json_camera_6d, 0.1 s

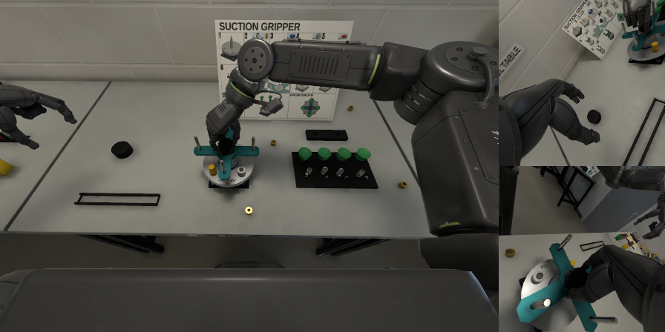R -59 -54 464, 0 54 84, -87 42 -26, 21, tips 12 16 105, 13 64 106, 6 37 63, -8 34 55, -17 33 50. L -398 -72 367, 0 54 84, -42 76 -49, 64, tips 12 -1 105, 20 -78 105, 5 -78 105, -9 -34 56, -18 -33 50. Base. Head 0 57. Camera 493, 0 -54 -84
{"right": {"position": [-0.059, -0.054, 0.464], "rotation": [0.491, 0.734, -0.469, -0.871, 0.415, -0.261], "gripper": 0.021, "thumb": [0.012, 0.016, 0.105], "index": [0.013, 0.064, 0.106], "middle": [0.006, 0.037, 0.063], "ring": [-0.008, 0.034, 0.055], "little": [-0.017, 0.033, 0.050]}, "left": {"position": [-0.398, -0.072, 0.367], "rotation": [0.906, 0.356, -0.228, -0.423, 0.762, -0.490], "gripper": 0.064, "thumb": [0.012, -0.001, 0.105], "index": [0.020, -0.078, 0.105], "middle": [0.005, -0.078, 0.105], "ring": [-0.009, -0.034, 0.056], "little": [-0.018, -0.033, 0.050]}, "base": [0.000, 0.000, 0.000], "head": [0.001, 0.999]}

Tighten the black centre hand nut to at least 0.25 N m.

{"right": {"position": [-0.058, -0.054, 0.465], "rotation": [0.024, 0.841, -0.540, -1.000, 0.023, -0.009], "gripper": 0.004, "thumb": [0.014, 0.030, 0.102], "index": [0.015, 0.047, 0.102], "middle": [0.006, 0.037, 0.060], "ring": [-0.008, 0.034, 0.053], "little": [-0.017, 0.033, 0.048]}, "left": {"position": [-0.398, -0.072, 0.367], "rotation": [0.906, 0.356, -0.228, -0.423, 0.762, -0.490], "gripper": 0.065, "thumb": [0.012, -0.001, 0.105], "index": [0.019, -0.078, 0.105], "middle": [0.005, -0.078, 0.105], "ring": [-0.009, -0.034, 0.056], "little": [-0.018, -0.033, 0.050]}, "base": [0.000, 0.000, 0.000], "head": [0.001, 0.999]}
